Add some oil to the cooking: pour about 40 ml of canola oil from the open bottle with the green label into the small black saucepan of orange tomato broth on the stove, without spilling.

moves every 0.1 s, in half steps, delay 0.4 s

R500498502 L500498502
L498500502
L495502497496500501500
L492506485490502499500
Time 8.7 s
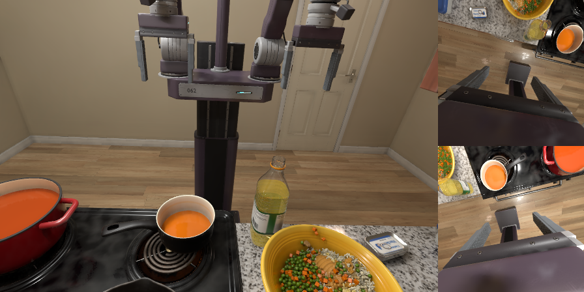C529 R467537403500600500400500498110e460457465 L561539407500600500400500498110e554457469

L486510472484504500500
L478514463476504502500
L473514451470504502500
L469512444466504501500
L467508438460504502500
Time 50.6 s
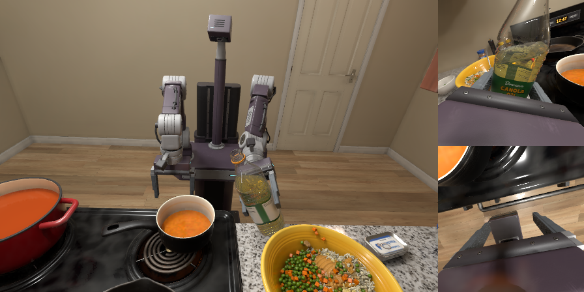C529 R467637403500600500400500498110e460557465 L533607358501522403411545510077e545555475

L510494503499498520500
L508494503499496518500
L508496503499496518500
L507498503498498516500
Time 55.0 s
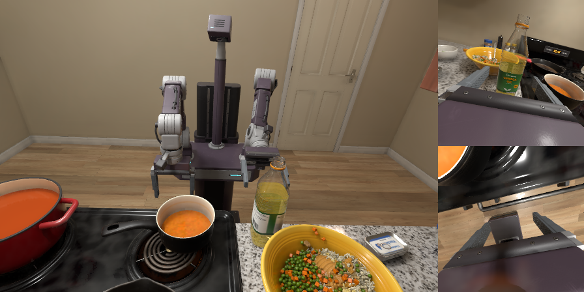C529 R467637403500600500400500498110e460557465 L540603381498517401400501502110e551552497

hold
hold
hold
hold
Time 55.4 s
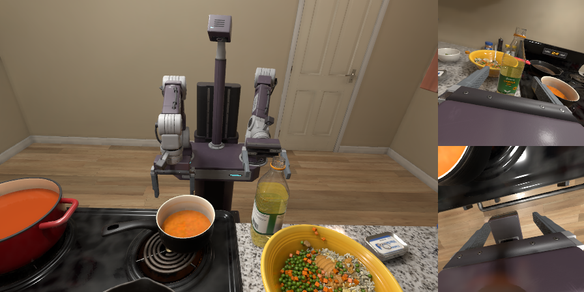C529 R467637403500600500400500498110e460557465 L540597385498517401400501502110e553552505

L502498500
hold
hold
hold
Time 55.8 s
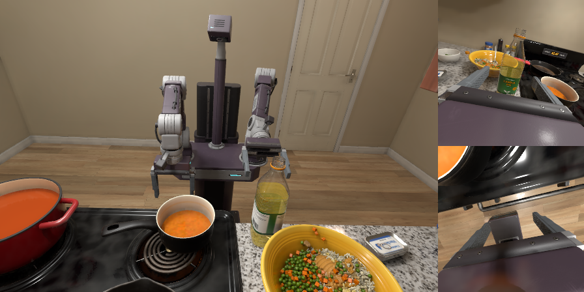C529 R467637403500600500400500498110e460557465 L540597385498517401400501502110e553552505

hold
hold
hold
hold
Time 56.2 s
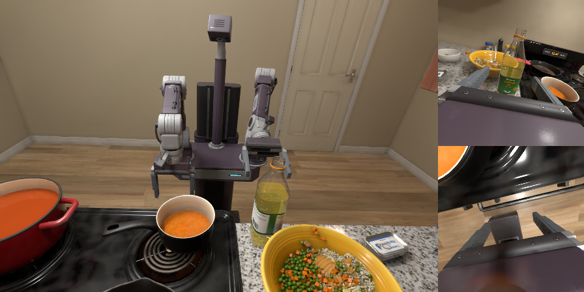C529 R467637403500600500400500498110e460557465 L540597384498517401400501502110e553552505

hold
hold
hold
hold
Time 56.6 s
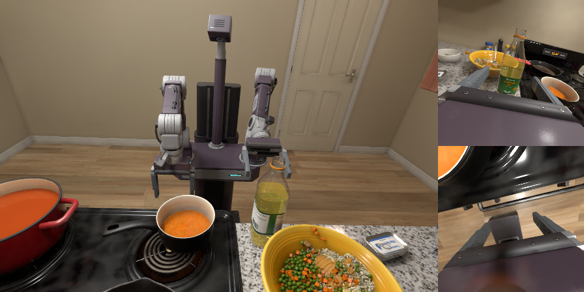C529 R467637403500600500400500498110e460557465 L540597384498517401400501502110e553552505

hold
hold
hold
hold
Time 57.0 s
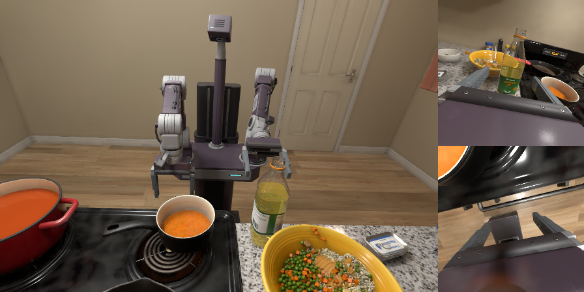C529 R467637403500600500400500498110e460557465 L540597384498517401400501502110e553552505

hold
hold
hold
hold
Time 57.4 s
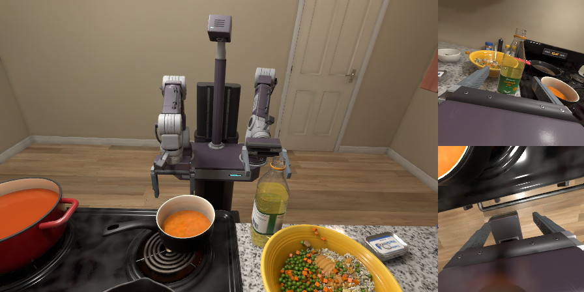C529 R467637403500600500400500498110e460557465 L540597384498517401400501502110e553552505

done
